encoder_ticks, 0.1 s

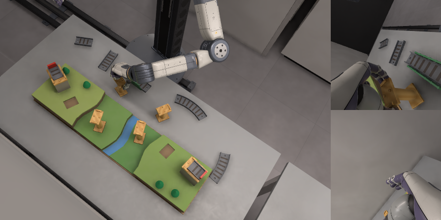R joints 40 40 -49 141 9 -61 148, 483 -15 1172, 37 93 -4, 91 -37 -22, 96, tips 15 -12 123, 21 106 124, 4 106 125, -13 107 122, -28 104 102. L joints 19 47 -23 99 87 -74 -88, 492 239 860, 31 -11 -94, 19 98 -6, 58, tips 15 -9 125, 24 -81 126, 6 -81 126, -10 -40 66, -22 -39 60. Torso joints 736. Base. Camera 889 782 2033, -34 -24 -91, -70 71 8
2499,2506,1495,3655,2148,1353,3732,96,15,-12,123,21,106,124,4,106,125,-13,107,122,-28,104,102,2261,2577,1790,3170,3040,1210,1044,58,15,-9,125,24,-81,126,6,-81,126,-10,-40,66,-22,-39,60,736,0,0,2048

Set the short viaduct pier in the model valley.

2499,2506,1495,3655,2148,1353,3732,96,15,-12,123,21,106,124,4,106,125,-13,107,122,-28,104,102,2261,2578,1790,3170,3040,1209,1044,41,16,-26,123,23,-74,125,6,-72,124,-10,-40,63,-21,-39,57,736,0,0,2048
